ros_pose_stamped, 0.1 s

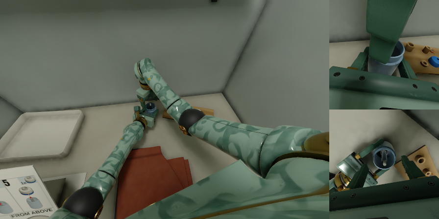R 572 -136 106, 0 0 -100, 48 -88 0, 80. L 578 -140 41, 70 -65 -30, -68 -74 0, 63. Base. Camera 125 -30 601, 58 -25 -77, -39 -92 0
right_pose: {position: {x: 0.5722, y: -0.1358, z: 0.1056}, orientation: {x: 0.969, y: 0.248, z: 0.000, w: 0.001}}
right_gripper: {position: 0.0800}
left_pose: {position: {x: 0.5785, y: -0.1402, z: 0.0414}, orientation: {x: 0.750, y: -0.292, z: 0.553, w: 0.215}}
left_gripper: {position: 0.0628}
base: {forward: 0.0000, left: 0.0000, turn_left: 0.000}

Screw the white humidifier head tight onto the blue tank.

right_pose: {position: {x: 0.5724, y: -0.1358, z: 0.1073}, orientation: {x: 0.968, y: 0.252, z: 0.000, w: 0.001}}
left_pose: {position: {x: 0.5787, y: -0.1404, z: 0.0411}, orientation: {x: 0.750, y: -0.292, z: 0.553, w: 0.215}}
left_gripper: {position: 0.0528}
